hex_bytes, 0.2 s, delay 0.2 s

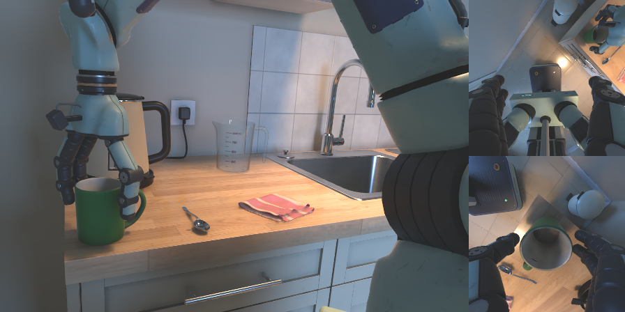R -213 222 576, 0 100 0, -86 0 52, 103, tips 0 -64 177, 15 62 178, -15 62 178. L -192 -65 308, 0 100 0, 35 0 94, 152, tips 0 92 177, 15 -91 178, -15 -91 178. Camera 290, 1 23 97, 100 -6 0

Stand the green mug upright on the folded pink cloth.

8008008008008008006ED8008748008007A98008007A8800800800800800800800000800800800800800800800800800
